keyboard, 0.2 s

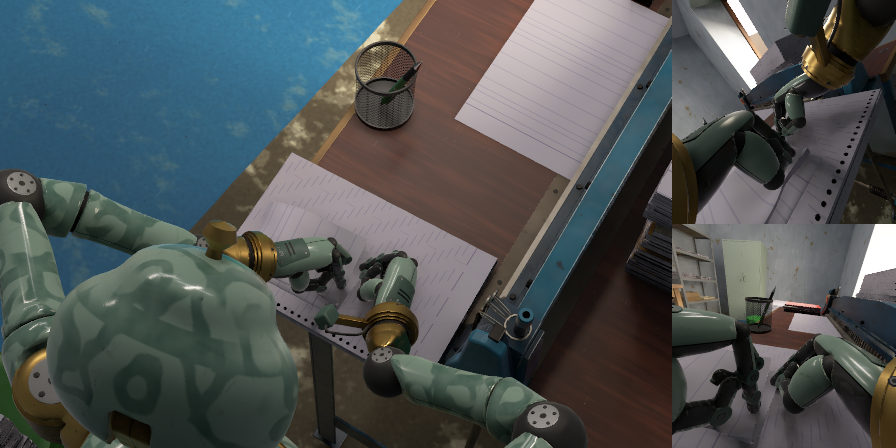R 30 1280 540, -41 73 55, 66 -17 73, 0, tips 18 37 67, 16 31 100, 5 36 62. L -10 1275 512, 42 91 -8, -82 33 -46, 0, tips 18 -37 68, 14 -41 105, 5 -37 63. Camera 1309, -1 91 42, 100 1 0

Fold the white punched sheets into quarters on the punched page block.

L> a2 f1 s4
